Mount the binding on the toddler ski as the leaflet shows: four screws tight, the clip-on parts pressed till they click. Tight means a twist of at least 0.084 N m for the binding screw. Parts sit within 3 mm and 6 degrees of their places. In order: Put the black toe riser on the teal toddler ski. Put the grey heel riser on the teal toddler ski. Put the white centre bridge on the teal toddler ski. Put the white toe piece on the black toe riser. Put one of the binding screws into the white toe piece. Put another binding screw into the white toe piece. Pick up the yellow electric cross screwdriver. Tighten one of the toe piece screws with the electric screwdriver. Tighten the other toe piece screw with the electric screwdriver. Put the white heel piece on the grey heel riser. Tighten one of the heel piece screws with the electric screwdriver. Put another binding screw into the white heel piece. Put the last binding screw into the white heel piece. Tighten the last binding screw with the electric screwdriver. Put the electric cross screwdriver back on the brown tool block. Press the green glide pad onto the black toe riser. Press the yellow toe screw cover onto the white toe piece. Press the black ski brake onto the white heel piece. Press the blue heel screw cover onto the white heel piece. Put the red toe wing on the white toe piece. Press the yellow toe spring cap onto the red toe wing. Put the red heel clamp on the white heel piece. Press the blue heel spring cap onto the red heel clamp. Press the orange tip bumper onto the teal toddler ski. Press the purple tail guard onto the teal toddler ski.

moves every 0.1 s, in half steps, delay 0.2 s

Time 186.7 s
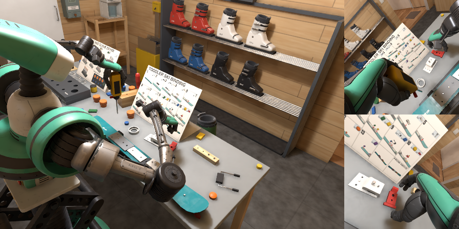C534 R503678478499600498565502576063t515508625i523587626m507584625r490540566l479539560e506643374 L442626500501600500413501451036t516479624i521428625m504428625r488437621l472432609e346594523

R468528551502492499500t500504500i500497500 L432496591501480502500r500499500
R484528527t500500499i500501500m500499500 L433496588501480502500
R495520508t500504500i500498500m500497500r500500499l500500499 L437494583501480502500
Rt500501500m500499500r499500500l501500500 L444494576501482502500r500501500
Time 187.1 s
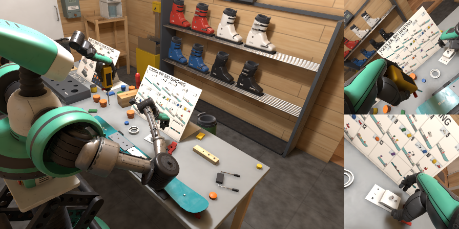C534 R495684491499600498560503580056t515511625i523583626m507582625r490540566l479539560e502647390 L428626519501600500421501439036t516479624i521428625m504428625r487438621l472432609e329601518

Rt500503500i500499499m500499499 L457496558501486502500
Rt500499500i500499500m500501500r500500501 L471498540501490502500
Rt500499500 L487498520r500499500
L496496505
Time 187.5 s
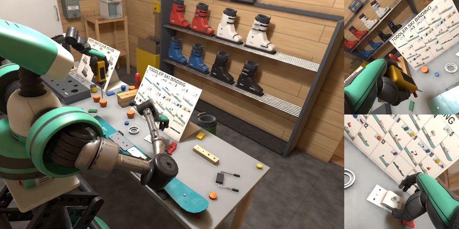C534 R494686492499600498560502580053t515513624i523582625m507580625r490540566l479539559e501648390 L417626534500600500428500430036t516479624i521428625m504428625r487438621l472432609e320605513

L499496498
Lr500501500
R500502500
R498514501
R498528501e499504498 Li499523493r500499500
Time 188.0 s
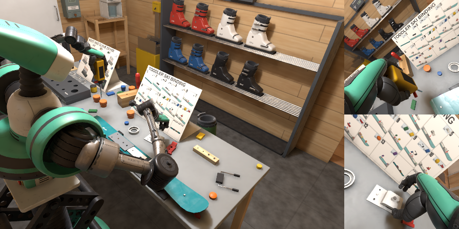C534 R494686492499600498560502580054t515512624i523581626m507581625r490540566l479539560e502648390 L416626535500600500429500429036t516479624i521428625m504428625r487438621l472432609e319605512

R498538501
R501540502501500502500
R500538500 Lr500501500
R499530498
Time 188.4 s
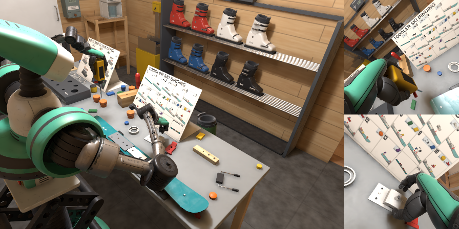C534 R494692492498600498560502580054t515512624i523581626m507581625r490540566l479539560e501649390 L416626535500600500429500429036t516479624i522428625m504428625r487437621l472432609e319605512

R499518498
Lt502464488r500499500
hold
Rt500503500i500497500m500497500
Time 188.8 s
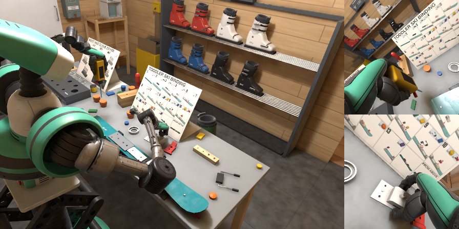C534 R494698492498600499560503580054t515512624i523581626m507581625r490540566l479539560e500651389 L416626535500600500429500429036t516479624i522428625m504428625r487438621l472432609e319605512

Rt500508500i500492500m500491500 Lr501501500
Rt500512500i500488500m500488500
Rt500511500i500488500m500489500
Rt500498500i500497500m500500499
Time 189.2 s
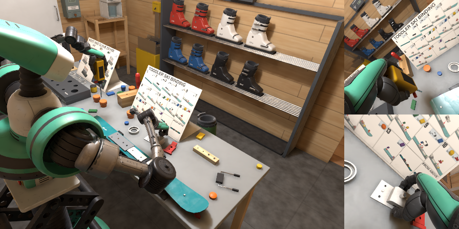C534 R494698492498600499560502580043t515517624i523576626m507575626r490540566l479539560e500651389 L416626535500600500429500429036t514479624i522428625m504428625r488437621l472432609e319605512

Rt500509498i500495498m499496498r500500499l500500499
Rt501520495i499492497m499492496r500500497l500500497 Lt504464488r499500500
Rt502528492i499488496m499488496
Rr500500497l501500497
Ri499486497m500487496r500500497l501501497
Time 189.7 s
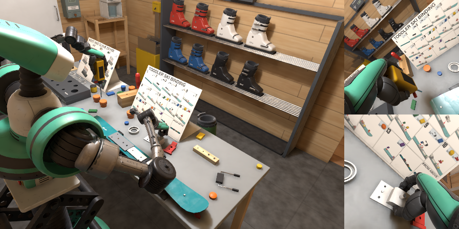C534 R494698492498600498560503580038t515519624i524572625m506572625r490540565l479539558e500651389 L416626535500600500429500429036t514479624i522428625m504428625r488438621l472432609e319605512

Rr500500497 Lr501498500
Rr500500497l500500498
Rr500500497l500500498
Lt505464488m500512497r500503499
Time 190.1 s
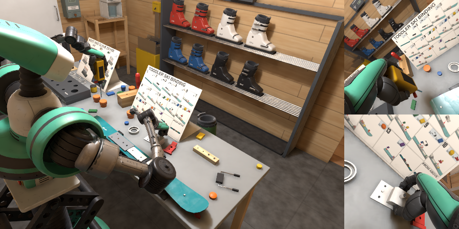C534 R494698492498600499560502580036t515520624i524572625m507572625r490540561l479540554e500651389 L416626535500600500429500429036t514479624i522428625m504428625r487437621l472432609e319605512

hold
Rr500501498l500501499
R502496499 Lt504464487r500500501
hold
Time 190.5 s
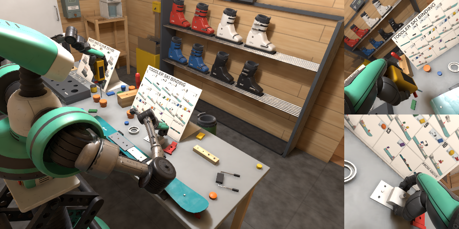C534 R494698492498600499560502580036t515520624i524572625m507572625r490540558l479540553e500651389 L416626535500600500429500429036t516479625i522428625m504428626r488438620l472432609e319605512

Rt503526493i498486497r499501499l500501499 Lr500497501
R500498500
hold
R500490500r500502499
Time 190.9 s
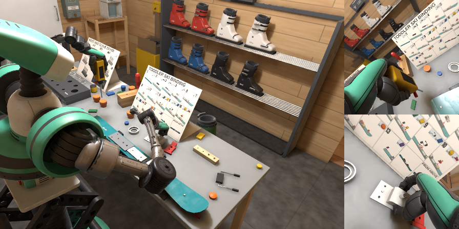C534 R494697492498600499560503580036t515520624i524572626m507572625r490541557l478541551e500651389 L416626535500600500429500429036t516479624i522428625m504428626r488437621l472432609e319605512

R499476498 Lr500501500
R499452498
R496426498
R475422490500502500500 Lr500499500
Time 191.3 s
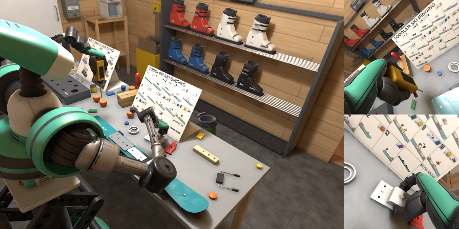C534 R494694492498600499560502580036t516520624i524572626m507572625r490543556l478542551e500651389 L416626535500600500429500429036t516479624i522428625m504428626r487437621l472432609e319605512

R441436481499506498500e504486514
R412462473497508499500e496500519
R398478470498508501500e486512523
R393490466498510501500e478522528 Lr500501500
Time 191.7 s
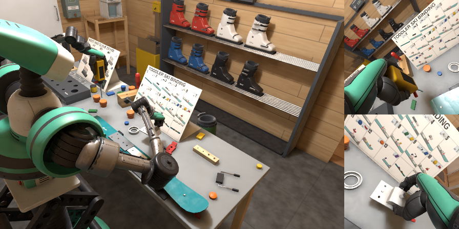C534 R486680490498600499562502578036t516520624i524572626m507572625r490543556l478542551e502648391 L416626535500600500429500429036t516479624i522428625m504428626r487437621l472432609e319605512

R391492467498510501500e472522534
R394494468498510501500e469522541
R400496469498510501500e464522544 Lr500499500
R420502475498508501500e468520535
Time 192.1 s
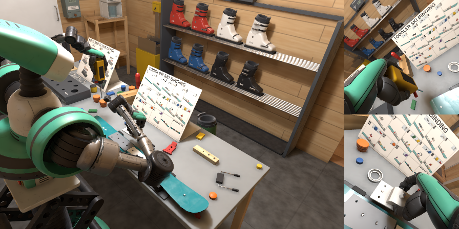C534 R465678483498600499567502574036t516520624i524572626m507572625r490543556l478542551e498651396 L416626535500600500429500429036t516479624i522428625m504428626r487437621l472432609e319605512

R450512484
R476518492498502501500
R491512496 Lt503464488r500501500
hold
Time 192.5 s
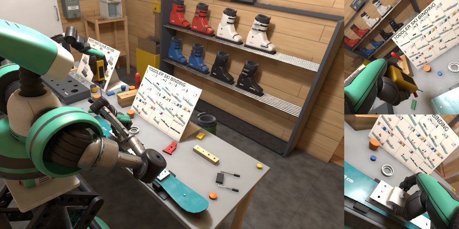C534 R451679479498600498571503571036t516520624i524572626m507572625r490543556l478542551e492655403 L416626535500600500429500429036t516479624i522428625m504428626r487437621l472432609e319605512

hold
Lm501512496r500499500
R499500498
R499504498503500501500
R499508498504500502500
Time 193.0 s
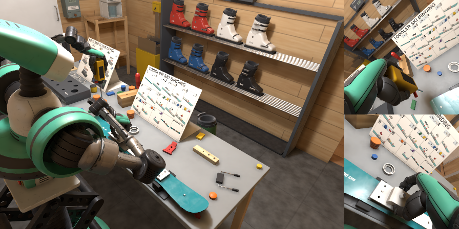C534 R450680479498600498571503570036t516520624i524572626m507572625r490543556l478542551e491656403 L416626535500600500429500429036t515479625i522428625m505428626r487437621l472432609e319605512

R497510499 Lr500501500
R499510498
R500510500
R500506500
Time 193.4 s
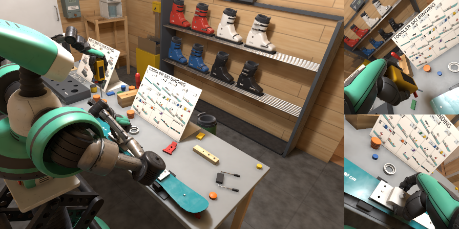C534 R450682479497600500571503570036t516520624i524572626m507572625r490543556l478542551e491657401 L416626535500600500429500429036t515479625i522428625m505428626r487437621l472432609e319605512

R500504500 Lr500499500
R500504500
R499504498
R499504498
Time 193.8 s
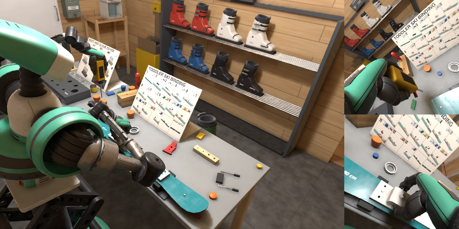C534 R450684479497600500571503570036t516520624i524572626m507572625r490543556l478542551e491657401 L416626535500600500429500429036t515479625i522428625m505428626r487437621l472432609e319605512

Lr501501500
hold
hold
R502502499t501516497i499491498m500493498
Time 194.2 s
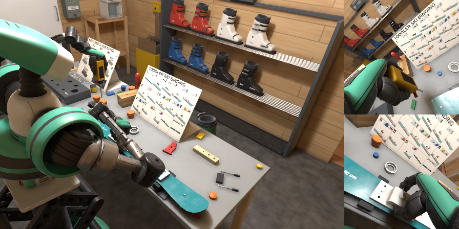C534 R450685479497600500571502570036t516520624i524571626m507572625r490543556l478542551e491657401 L416626535500600500429500429036t515479625i522428625m505428626r488437621l472432609e319605512

Rt500503500i500499500m500499500
Rt500499500i500501500m500501500
Rt500499500i500502500m500502500
Rt500499500i500502500m500502500
Rt500498500i500503500m500503500
Rt500494500i500507500m500507500r500498502l500499502
Rm500506500r500499504l501497503
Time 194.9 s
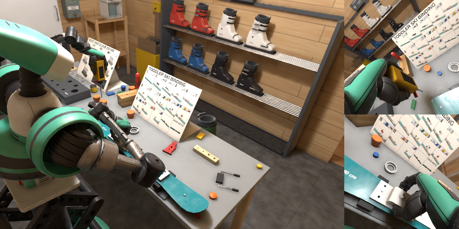C534 R450685479497600500571503570041t516517624i524574626m507574625r490543556l478542551e491658400 L416626535500600500429500429036t515479625i522428625m505428626r488437621l472432609e319605512

Rt499497500r500497504l501498505
Rt499500500r500499505l500499503
R499496498r500500504l500500502
R499486498t500501500r500500504l500500502
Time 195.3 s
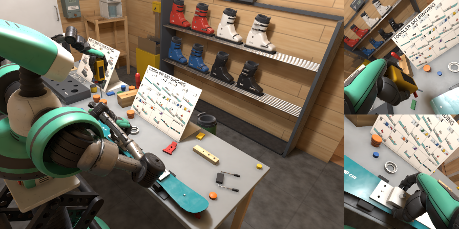C534 R450685479497600500571503570053t516512625i524580626m507580625r490541559l479539554e491658400 L416626535500600500429500429036t515479625i522428625m505428626r488437621l472432609e319605512

R500476500r500500502
R500474500r500500502l501500502
R500480500r500500502 Lt504464488r500499500
R499490498l500500502
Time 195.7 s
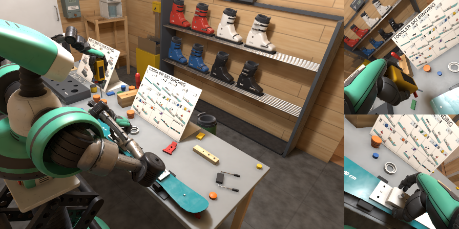C534 R450683479497600500571503570053t515513624i524580626m507580625r490540564l478539557e491657401 L416626535500600500429500429036t515479625i522428625m505428626r488437621l472432609e319605512

hold
Rl500500501 Lm499513496r500502499
hold
hold
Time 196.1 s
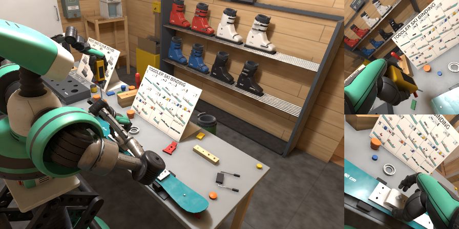C534 R450680479497600500571503570053t515513624i524580626m507580625r490540566l478539559e491657402 L416626535500600500429500429036t515479625i522428625m505428626r488436621l472432609e319605512

hold
R500500500
hold
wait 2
Rt500498500i499502500m499497499
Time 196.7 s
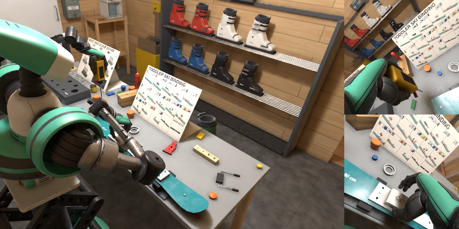C534 R450680479497600500571503570053t515513624i524580626m507580625r490540566l479539560e491657402 L416626535500600500429500429036t516479625i522428625m504428626r488438620l472432609e319605512

Rt500492501i497510501m498484491
Rt500483500i495519500m498468474
Rt500479498i494520498m500469457
Rt500483498i496514497
Ri496507498m501495481
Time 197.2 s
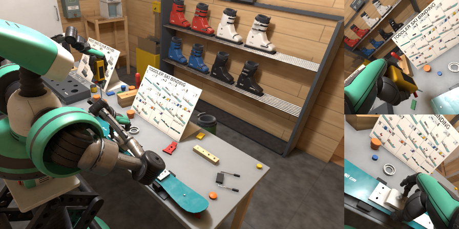C534 R450680479497600500571503570059t515501625i521595627m506554607r490540566l479539560e491657402 L416626535500600500429500429036t516479625i522428625m504428626r488438620l472432609e319605512

Ri497503499m501498493
Rm501500494
Ri499499500
R506486498t500501500
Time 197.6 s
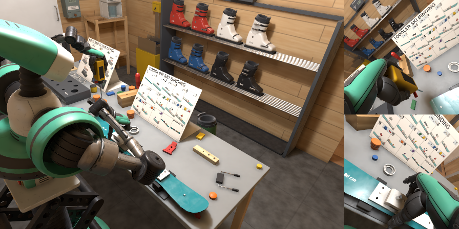C534 R450680479497600500571503570072t515488623i515606624m506543578r490540566l479539560e491657402 L416626535500600500429500429036t516479625i522428625m504428626r488438620l472432609e319605512

R517470496t500505501i500499500
R547470492i500496501e528480477
R582484488498500501500t500505501i500493502e542476450
R606492485t500505501i500493502e546476431 Lt503464487r500500501
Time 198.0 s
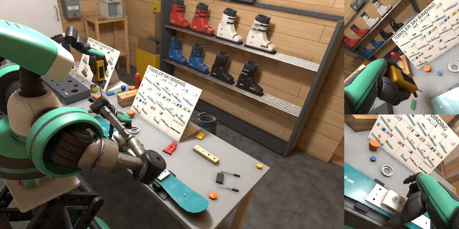C534 R452677478496600500571503571068t515491624i515604624m507544574r490540566l479539560e491656402 L416626535500600500429500429036t516479625i522428625m504428626r488438620l472432609e319605512

R614498482498500501500t500511502i500488502m500500498r500500498l500500499e540476425
R614498482t500504500i500497500m499500500r500499500l501500500e536474425
R612498483t500504499i500497499m500500501r500500501 Lm501513495r500497501
R614498485498500501500t500504498i500495494r500500501l500500501
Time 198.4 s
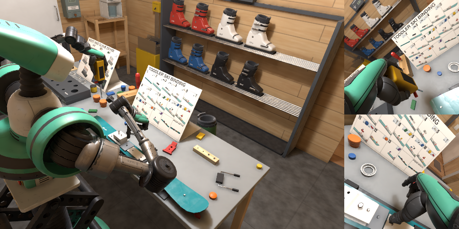C534 R474676475495600498571505570054t515499625i515593626m507544573r490540565l478539559e500651390 L416626535500600500429500429036t516479625i522428625m504428626r488437621l472432609e319605512

R615498484i500496498
R615498484t500506494i500494492
R614498482499500498500t500506491i500494490 Lm500512496r500501499
R614498482t501510485i501490486
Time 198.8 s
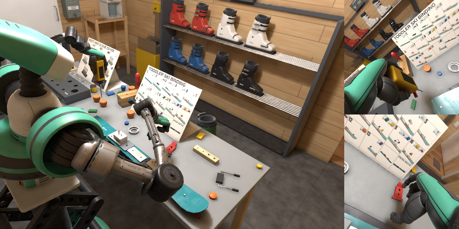C534 R498675472494600497571506571047t515504623i515588623m507544575r490540566l478539560e505645376 L416626535500600500429500429036t516479625i522428625m505428626r488435622l472432609e319605512

R614498485t500506490i500496492
R614498485500502500500t501507492i501497495e510476482 Lr500503499
R614498485t501506496i501495498
R614504482497500499500t501510498i501490499
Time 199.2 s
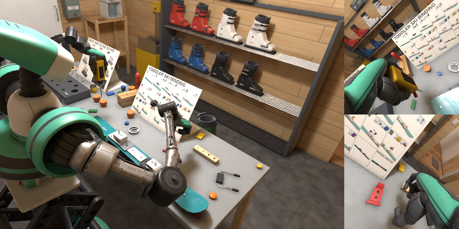C534 R522675469494600496570507571032t516515609i516578609m507544575r490540566l478539560e507641369 L416626535500600500429500429036t516479625i522428625m505428626r488436621l472432609e319605512

R612512483t500502499i500497499m500500499r500500499l501500499 Lr500499500
R604532484t499498500i500499500m499500500r499500500
R590556488t500502500i500496500
R565578490500502500500t501509500i500496500 Lm500513496r500501500
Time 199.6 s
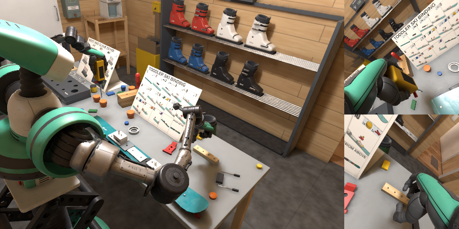C534 R546677465494600494570509570021t517522606i517572607m507544574r490540566l479539560e509637369 L416626535500600500429500429036t515479625i522428625m505428626r488437621l472432609e319606512

R539590494t501510500i500495500
R518580498t501503500i501495500m501500500r501500500
R504560500
R498532501t500499500 Lr500499500
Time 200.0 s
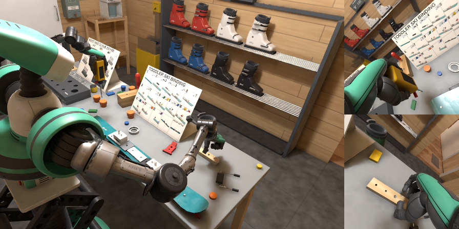C534 R558693463493600494571510570012t517529606i517568608m506544574r489540566l479539559e507641372 L416626535500600500429500429036t515479625i522428625m505428626r487438621l472432609e319606512

Rt500501500
Rt500503500
Rt500502499i500496499m500500499r500500499 Lr500501500
Rt500501500i500499500m499500500r499500500
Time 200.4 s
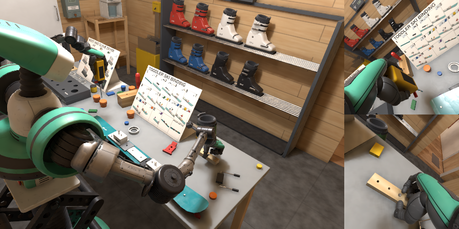C534 R558699463493600494571509570010t517529607i518564607m507544574r491540566l479539559e506643373 L416626535500600500429500429036t515479625i522428625m505428626r487437621l472432609e319606512

R497500502
R493500504499498498500i500502501l500500501 Lr500499500
hold
R498502501
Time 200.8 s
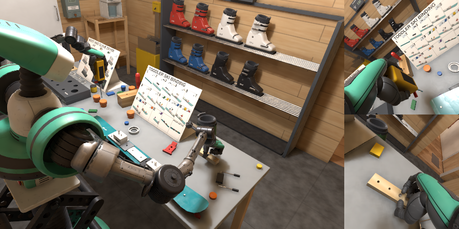C534 R558699464494600494571509570008t517530607i518563607m506544574r490540566l479539559e506643373 L416626535500600500429500429036t515479625i522428625m505428626r487438621l472432609e319605512

R500504500 Lt504464488r500501500
R500506500
R500506500
R500500500 Lr500499500
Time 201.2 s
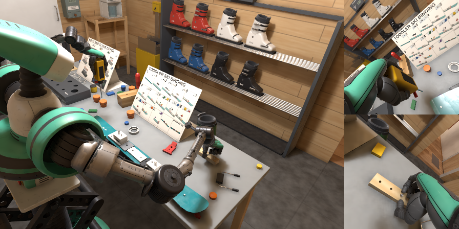C534 R557700464494600494570509571009t517530607i518564608m506544574r490540566l479539560e506644373 L416626535500600500429500429036t516479625i522428625m505428626r487437621l472432609e319606512

R499498498
hold
Ri499500500 Lr500501500
hold
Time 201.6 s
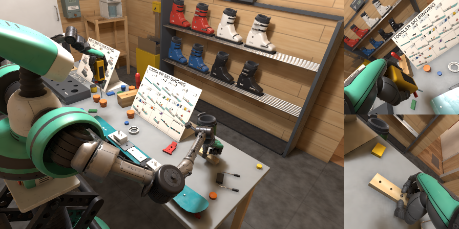C534 R557700464494600494570508571009t517530607i518564608m506544574r490540566l479539560e506644373 L416626535500600500429500429036t516479625i522428625m505428626r487437621l472432609e319606512

hold
R500500500 Lr500499500
hold
R502500499
Lr500501500
Rt500501500i500499500
Rt500505500i500495500
R500500500 Lr500499500
Ri500495500
Rt500502500i501495500
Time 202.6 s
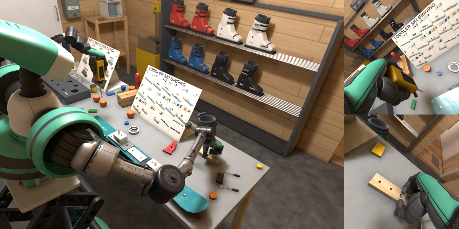C534 R558700464494600494570508571005t517533607i518561608m506544574r490540566l479539560e506644373 L416626535500600500429500429036t516479625i522428625m505428626r487438621l472432609e319606512

Ri500497500 Lr500501500
Rt500502500i500500499
R499502498t500502500
Rt500503500i500501500 Lr500499500
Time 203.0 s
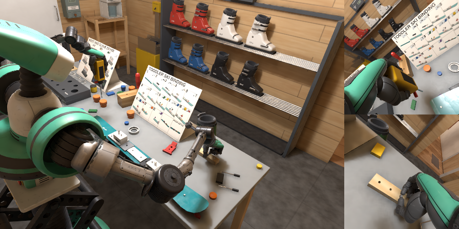C534 R558700464494600494570508571000t517536607i518558608m506544574r490540566l479539560e506644374 L416626535500600500429500429036t516479625i522428625m505428626r487437621l472432609e319605512

Rt500503500
Rt500504500
Lr500501500
Rt500499499
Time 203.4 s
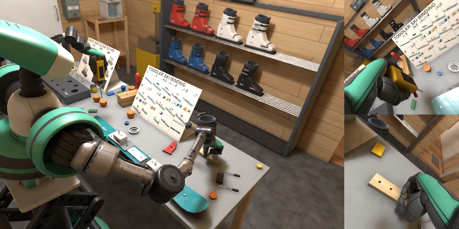C534 R558700464494600494570509571000t517539607i518559608m506544574r490540566l479539560e506644374 L416626535500600500429500429036t516479625i522428625m505428626r487437621l472432609e319605512

Rt500501498i500497499m500500499r500500499l500500499
Rt501502497i501496498m501500497r500500497l501500497 Lr500499500
Rt501503498
Rm500500497r500500497l501500497
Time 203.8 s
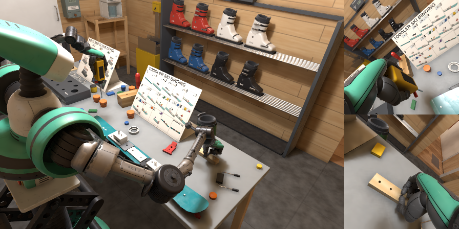C534 R558700464494600494570508571000t517540606i518559608m506544574r490540566l479539559e506644374 L416626535500600500429500429036t516479625i522428625m505428626r487438621l472432609e319606512

Ri500497499m500500497r500500497l501500497
Rm500500497 Lr501501500
R499502498m500500497r500500497l500500498
hold
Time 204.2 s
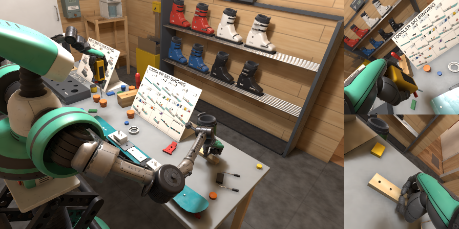C534 R558700464494600494570509571000t518539606i519559607m506544569r490540562l479539555e506644374 L416626535500600500429500429036t516479625i522428625m505428626r487437621l472432609e319606512

Rm500500497r500501498l500501498
hold
hold
R500498500m500501499r500501499l500501499
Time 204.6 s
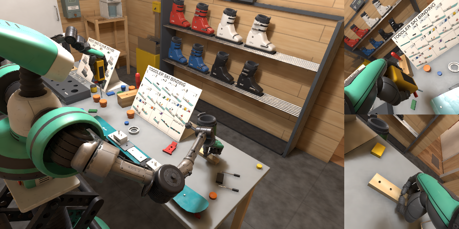C534 R558700464494600494570508571000t518539606i518559607m506544566r490540559l479540553e506644374 L416626535500600500429500429036t516479625i522428625m505428626r488437621l472432609e319605512

R501498502
R501496502
R503492501r500501499
R502490499
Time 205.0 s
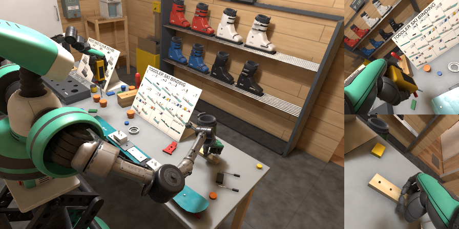C534 R558700464494600494570509571000t518539606i518559607m506545565r490541558l478541552e506644374 L416626535500600500429500429036t516479625i522428625m505428626r488437621l472432609e319606512

R502488499
R499488498
R500488500
R500492500
